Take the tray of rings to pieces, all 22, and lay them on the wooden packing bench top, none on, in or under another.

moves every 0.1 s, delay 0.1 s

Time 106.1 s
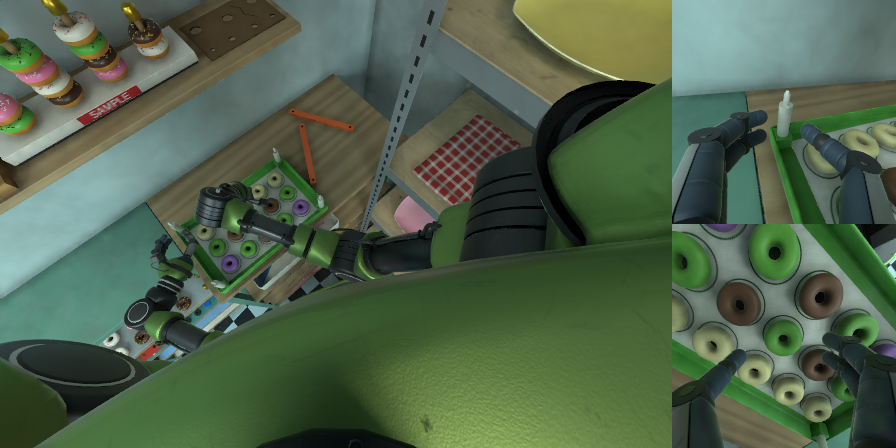C571 R434697324500600500495500400078t500452646i512547647m488547647e515646278 L381694304464529589593500537034t500526645i512475647m488475646e463652219

R502527501500501500500t500512500i500488500m500488500 L494509523t500496500i500505500m500504500
R502522500t500504500i500498500m500498500 L495507518t500496500i500505500m500504500
R501514500t500508499i500494500m500494500 L497504511t500496500i500505500m500504500
Rt500503500i500497500m500497500 L499502505t500496500i500505500m500504500
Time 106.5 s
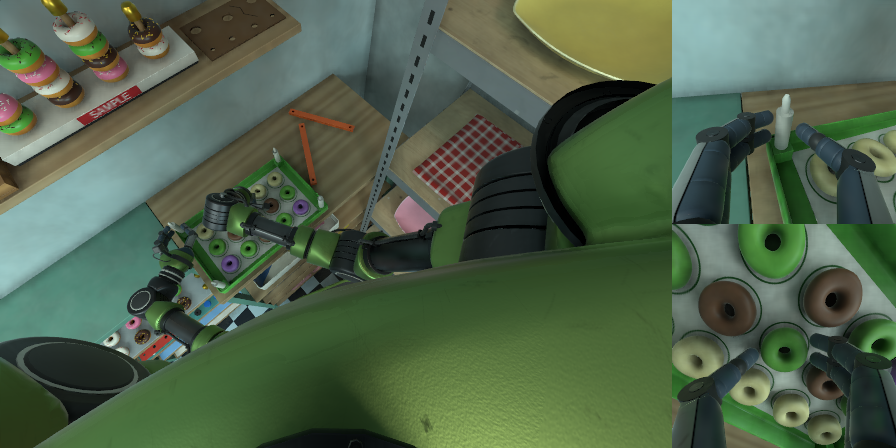C571 R435706324500600500495500400056t500463646i512536647m488536647e515646278 L379696311464529589593500538024t500521645i512481647m488479646e458653220

Rt500505500i500495500m500495500 Lt500496500i500505500m500504500
Rt500503500i500498500 Lt500496500i500505500m500504500
Rt500514497i500490498m500490498 L501499500t500496501i500501500m500504501
Rt500522493i500483496m500484496 Lt500496500m500504500
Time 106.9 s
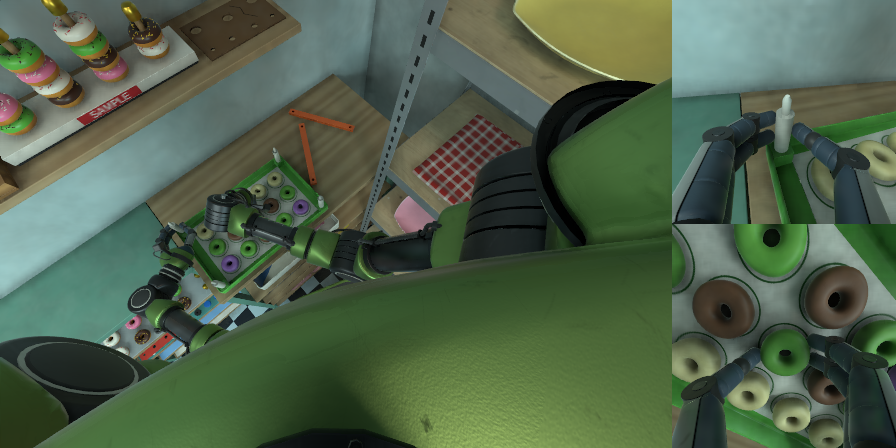C571 R434707324500600500494500400048t500467646i512533647m488533647e515646278 L379697312464529589593500538016t500517645i512485647m488483646e456653220

Rt500520494m500484496 Lt500496498i500506498m500504498
Rt500517496m500485497 Lt500486493i500515494m500512495
Rt500514496i500486497m500486497 Lt500477487i500522490m500519491
Rt500512497i500487498m500488498 Lt500475486i500522489m500521490
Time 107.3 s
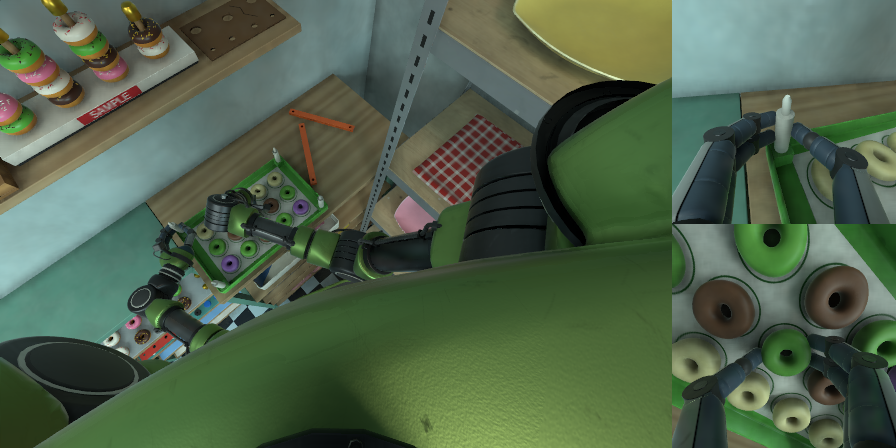C571 R434707324500600500494500400045t500470645i512532646m488532646e515646278 L379697312464529589593500537012t500515644i512486647m488485646e456653220

R502499499t500511498i500488498m500489498 Li500522490
Ri500489498m500490498 L502498499
Rt500511498
Ri500490498 Lm500521491
Rt500511498m500491499
Rt500510498
